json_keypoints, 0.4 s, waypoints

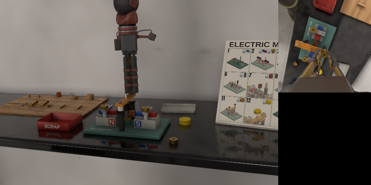R 493 -499 133, 0 0 -100, 99 11 0, 23. Camera -516 -565 376, 97 4 -26, 3 -100 -5
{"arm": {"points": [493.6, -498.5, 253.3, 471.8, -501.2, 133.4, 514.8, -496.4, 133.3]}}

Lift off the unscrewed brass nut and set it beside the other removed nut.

{"arm": {"points": [493.3, -498.5, 255.9, 475.8, -509.0, 136.0, 509.9, -488.5, 135.8]}}
